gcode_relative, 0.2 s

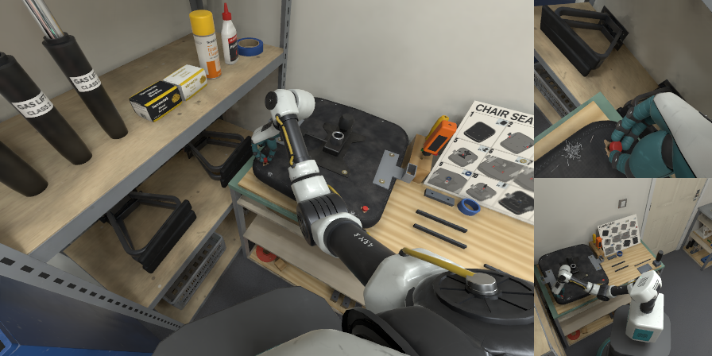R 578 -210 122, -7 -7 -100, 53 84 -10, 8, tips 15 35 124, 23 59 125, 6 56 126, -10 42 58, -22 41 52. Base. Head -20 50. Camera 74 -29 677, 59 -22 -78, -34 -94 1

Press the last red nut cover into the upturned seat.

G91 G1 X0.1 Y-0.1 Z-0.9 A-0.3 B0.1 C0.0 S0.0
